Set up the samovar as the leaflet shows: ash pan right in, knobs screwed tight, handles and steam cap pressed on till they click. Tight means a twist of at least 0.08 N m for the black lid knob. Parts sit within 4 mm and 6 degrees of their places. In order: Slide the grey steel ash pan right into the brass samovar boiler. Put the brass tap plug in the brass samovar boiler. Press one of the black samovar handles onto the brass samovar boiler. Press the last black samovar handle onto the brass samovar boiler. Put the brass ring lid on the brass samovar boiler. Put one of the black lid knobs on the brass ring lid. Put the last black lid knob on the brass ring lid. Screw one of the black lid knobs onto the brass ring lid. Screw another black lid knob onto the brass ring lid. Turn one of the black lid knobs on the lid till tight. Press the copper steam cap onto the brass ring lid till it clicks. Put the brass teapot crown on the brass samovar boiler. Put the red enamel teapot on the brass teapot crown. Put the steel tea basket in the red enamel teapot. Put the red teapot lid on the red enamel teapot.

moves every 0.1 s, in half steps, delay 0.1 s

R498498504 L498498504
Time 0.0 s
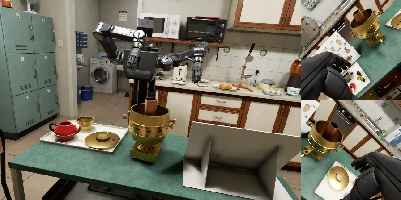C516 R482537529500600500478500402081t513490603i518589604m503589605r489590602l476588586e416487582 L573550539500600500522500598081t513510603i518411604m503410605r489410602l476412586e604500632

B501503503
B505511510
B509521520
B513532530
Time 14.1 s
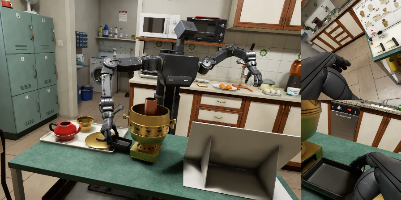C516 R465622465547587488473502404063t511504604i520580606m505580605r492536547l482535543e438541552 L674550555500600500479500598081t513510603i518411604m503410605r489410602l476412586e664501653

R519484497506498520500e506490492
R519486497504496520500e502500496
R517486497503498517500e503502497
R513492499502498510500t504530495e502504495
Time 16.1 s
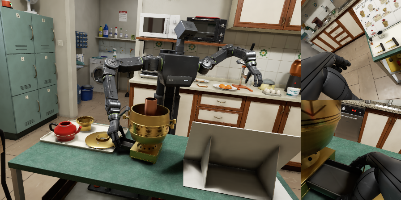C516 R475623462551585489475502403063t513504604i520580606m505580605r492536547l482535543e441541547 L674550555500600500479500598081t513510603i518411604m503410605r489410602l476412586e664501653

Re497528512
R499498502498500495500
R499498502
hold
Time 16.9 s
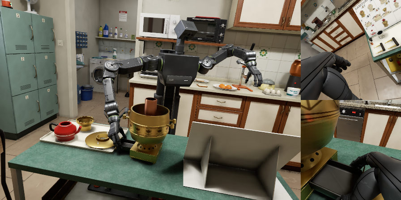C516 R477625462556582487475502403063t513504604i520580606m505580605r492536547l482535543e441545548 L674550555500600500479500598081t513510603i518411604m503410605r489410602l476412586e664501653

R540498489t502519499i500493501m499490500
R537496490t501516499i500494501
R529496493t500512500i500495501m500493500
R519498497t500504500i500498500m500497500
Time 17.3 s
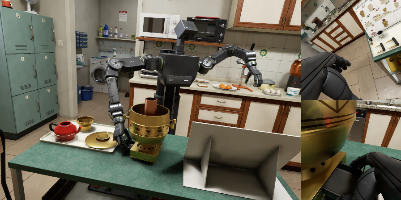C516 R483625460556582487475501403064t513504604i520581606m504580605r492536547l482535543e446540541 L674550555500600500479500598081t513510603i518411604m503410605r489410602l476412586e664501653

Rt500501500i500501500m500501500
R504498502t500499500m500502500
R502496501i500502500m500502500
R499486502t500498500i500502500m500502500
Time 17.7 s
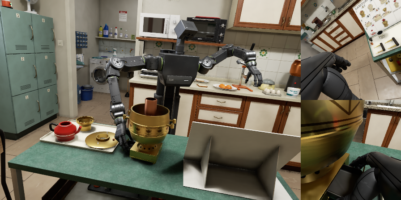C516 R485625459556582487475501403068t513502604i520583606m504582605r492536547l482535543e448538538 L674550555500600500479500598081t513510603i518411604m503410605r489410602l476412586e664501653

R492472503t500501500i500499499m501497500r500498509l501498508
R474462508i500493499m501491500
R459462512t500501500i500490499m501488500
R444474517i500489500m500488500
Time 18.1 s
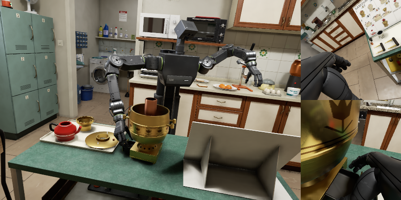C516 R483621460556582487475502403064t513502604i520578605m505577605r492534554l482533549e447535539 L674550555500600500479500598081t513510603i518411604m503410605r489410602l476412586e664501653

R437490518t500504500i500499500m499500500
R449512517t500510500i500499500m500499499r500500499l500500499
R469526510t500505500i500496500m500497500r500499500
R492532503t500505500i500495500
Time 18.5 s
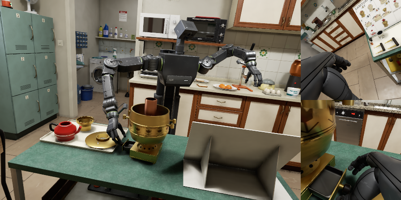C516 R473620462556582487475502403053t513507604i520573605m505571605r492534555l482533550e440541549 L674550556500600500479500598081t513510603i518411604m503410605r489410602l476412586e664501653

R504532500t500506500i500493500m500494500
R506524501t500512500i500490500m500490500l500500501
R505514502t500511500i500488500m500488500r500501500
R501506503t500510500i500488500m500488500
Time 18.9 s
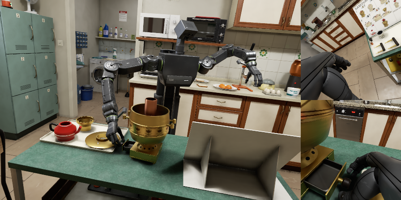C516 R474625462556582487475502403034t513516604i520563605m505562605r492533556l482533550e440546550 L674550555500600500479500598081t513510603i518411604m503410605r489410602l476412586e665501652

Rt500510500i500494500m500495500
Rt500503500i500494500m500495500
R502498501t500503500
R512498497t500501499i500498499m500499499
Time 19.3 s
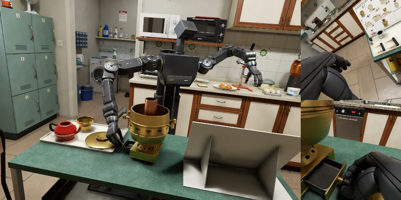C516 R474626462556582487475502403017t513524605i520554606m505553606r492534556l482533550e441547550 L674550555500600500479500598081t513510603i518411604m503410605r489410602l476412586e664501653

R527496494t500507498i500498499m500498499r500500499l500500498
R542496490t501512496i499496498m500496498r500500497
R549496489
R544496489i499494498m500494498l501500498
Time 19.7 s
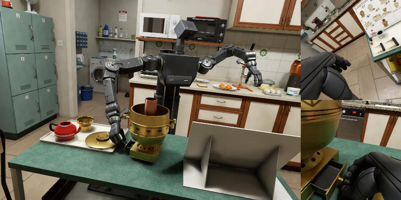C516 R478626461556582487475502403015t513526604i520553605m505553605r492534554l482533549e442545547 L674550555500600500479500598081t513510603i518411604m503410605r489410602l476412586e665501653

R537496490r500500498
R528496495r500500498l501500498
R523496497r500500498l500500498
R515498500
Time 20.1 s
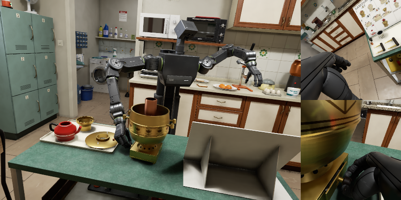C516 R485625459556582486475501403015t513526604i520553605m506553605r492534551l483533547e447540540 L674550555500600500479500598081t513510603i518411604m503410605r489410602l476412586e664501653

Rr500500498l500500498
hold
hold
Rt501507498i499496499m500495498r500500499 L497498497
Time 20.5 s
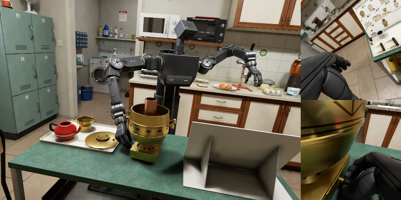C516 R486625459556582486475501403014t512526603i520553605m506553605r492534549l483533545e448538538 L674550555500600500479500598081t513510603i518411604m503410605r489410602l476412586e664501653

R506498501t501502500i500499500m500498500 L487496490499502502500
Rt500499500i500501500m500501500r500500501l500500501 L467506476498506504500
Rt500499500i500501500m500501500r500500501 L445520460499510506500
R502498501t500498500i500503500m500502499 L426538445498516510500
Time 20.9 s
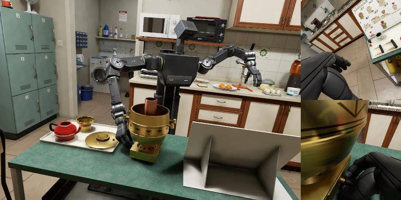C516 R486625459556582487475502403016t512526604i520553605m506554606r492534549l482533545e449538538 L672550553499600500480500598081t513510603i518411604m503410605r489410602l476412586e666501651

Rt500497500i500503500m500502500 L416544434499520513500
R497494501t500494500i500506500m500507500r500500501 L408548430498522514500
R497488503t500492500i500508500m500508500r500500502l500500501 L408548432497524516500
R495480502t501493501l500500503 L411546438497522516500
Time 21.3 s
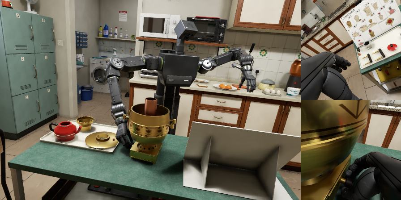C516 R486624459556582487475502403026t512521604i520558605m506559606r492534550l482533545e449538538 L656558541492600501493499600081t513510603i518411604m503410605r489410602l476412586e674506639

R492470503r500500502 L419544446498522514500
R489458506499498502500l500500503 L428540450498518514500e535712397
R483446510t500499500r500500502 L432538447498516514500e510710390
R480446511500496500500 L431534445499516513500e490658390
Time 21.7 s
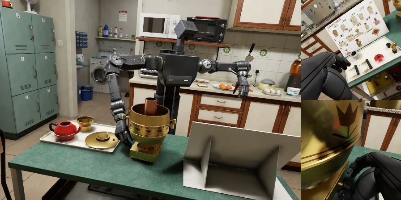C516 R485620459556582487475501403036t513515605i520563605m506564605r492534553l482533548e447534539 L643565532484599502504499600081t513510603i518411604m503410605r489410602l476412586e684531622

R486462507r500500502l500500501 L444524459e488582420
R493482506 L467512481499508502500
L488502497
hold
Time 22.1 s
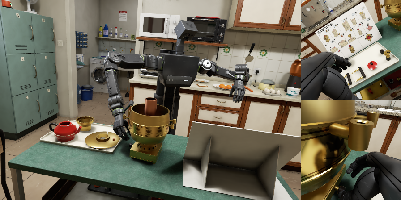C516 R482614460556582488477501403037t513515604i520564605m506564605r492534555l482533550e444530542 L633570524479598503512499599081t513510603i518411604m503410605r489410602l476412586e683551608

hold
hold
hold
hold
R499500502 L500498504
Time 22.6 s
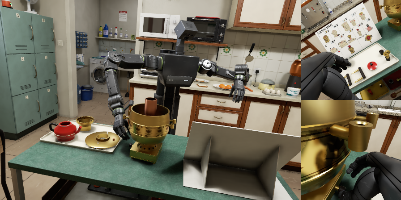C516 R482613460556582488477501403037t513515604i520564605m506564605r492534555l482533550e444530543 L633570524479598503512500599081t513510603i518411604m503410605r489410602l476412586e682551607

hold
hold
hold
R488488508500496500500 L496494498
R476480515500490500500 L488494492e498504479
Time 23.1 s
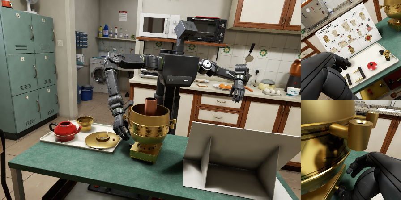C516 R482613460556582488477501403037t513515604i520564605m506564605r492534555l482533550e444530543 L633570525479598503512500599081t513510603i518411604m503410605r489410602l476412586e683551608

R458468525500486500500 L469504477e492514455
R446462528500482500500e456538568 L446520458e486522433
R438458531500480500500 L426540445499502502500e478526413
R434456534500480500500 L413554435e470524405
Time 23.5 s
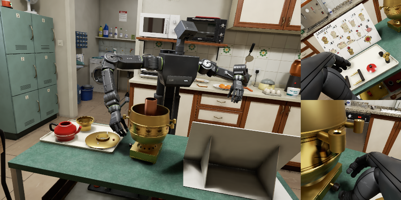C516 R477609463557582492484502401037t513515604i520564605m506564605r492534555l482533550e438534551 L628570521479598503512500599081t513510603i518411604m503410605r489410602l476412586e681553601

R439452534499480502500 L408562432499502502500e461532401
R446446528498480504500 L405562429499502502500e455530401
R462430516500480515500 L407564428499504502500e446536406
R480414500499484526500 L411562425e437538410
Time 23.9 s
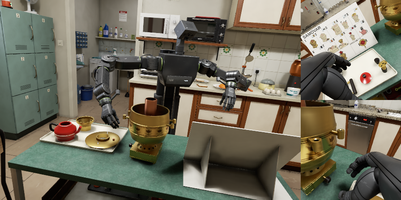C516 R466603468556583498494501400037t513515604i520564605m506564605r492534555l482533550e433537561 L614579510478597504513499599081t513510603i518411604m503410605r489410602l476412586e675558584

R504404482499490537500 L412564428498502504500e429544418
R523402469498496543500 L415564431498502504500
R531402459497498545500 L427570448
R533400456497500547500 L445572467
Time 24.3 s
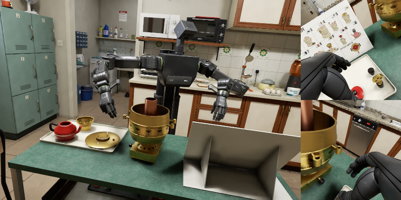C516 R463587467539592502503501400037t513515604i520564605m506564605r492534555l482533550e433534562 L596592496477597505516499599081t513510603i518411604m503410605r489410602l476412586e663565569

R534400458497500547500 L465562484497500501500
R536404464496500544500 L480544495
R531420470497500536500 L493524501
R525444478497500527500
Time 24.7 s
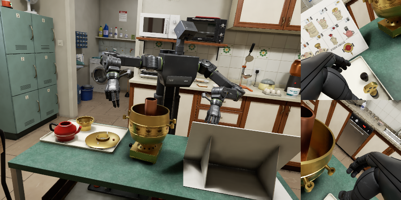C516 R467570459512599501503500400037t513515604i520564605m506564605r492534555l482533550e437528554 L588603491476597505517499599081t513510603i518411604m503410605r489410602l476412586e656571565

R514468489
hold
R502496501
hold
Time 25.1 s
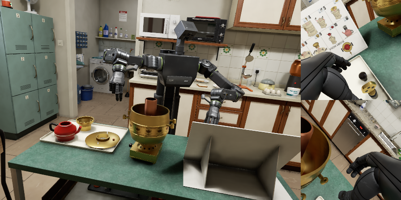C516 R470563456501600500503499400037t513515604i520564605m506564605r492534555l482533550e440525549 L588604491476597504516500599081t513510603i518411604m503410605r489410602l476412586e656571565

hold
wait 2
R503498503
L504498502
hold
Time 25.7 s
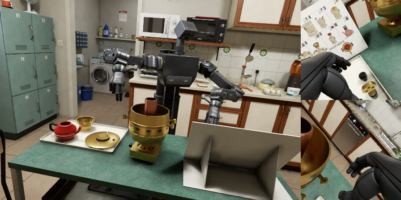C516 R470563456501600499503499400037t513515604i520564605m506564605r492534555l482533550e440525549 L588604491476597504516500599081t513510603i518411604m503410605r489410602l476412586e656571565

hold
L501498503
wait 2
Lr500501500
Li501500500m501500500r500517501l501507503
Li502500500r501544490l503531505
